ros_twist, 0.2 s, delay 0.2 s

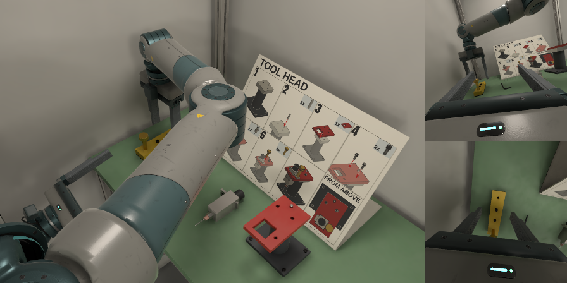R 646 148 57, -1 -1 -100, -17 -99 1, 84. L 421 88 99, 93 -28 23, -27 -96 -9, 128. Base. Camera 58 -461 788, 58 44 -69, 60 -80 0

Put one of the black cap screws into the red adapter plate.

right_twist: {linear: {x: 0.007, y: 0.000, z: -0.037}, angular: {x: 0.02, y: -0.02, z: 0.00}}
right_gripper: {position: 0.044}
left_twist: {linear: {x: 0.000, y: 0.000, z: 0.000}, angular: {x: 0.00, y: 0.00, z: 0.00}}
left_gripper: {position: 0.128}
cmd_vel: {linear: {x: 0.000, y: 0.000}, angular: {z: 0.00}}
